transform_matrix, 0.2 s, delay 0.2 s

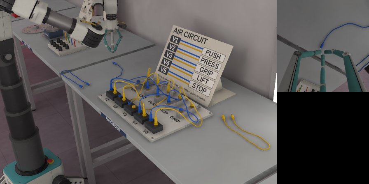R 599 -86 87, 1 14 -99, -99 11 0, 10, tips 0 -13 198, 10 6 198, -9 5 198. Base. Camera -545 -1766 902, 54 69 -48, 76 -64 -7
matrix: -0.109 -0.994 0.012 0.599 -0.984 0.109 0.139 -0.086 -0.139 0.004 -0.990 0.087; gripper: 0.010; thumb: 0.000 -0.013 0.198; index: 0.010 0.006 0.198; middle: -0.009 0.005 0.198
base: 0.000 0.000 0.000

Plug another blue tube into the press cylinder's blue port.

matrix: -0.027 -1.000 0.006 0.604 -0.990 0.027 0.135 -0.084 -0.135 -0.002 -0.991 0.029; gripper: 0.016; thumb: 0.000 -0.015 0.199; index: 0.013 0.007 0.199; middle: -0.013 0.007 0.199
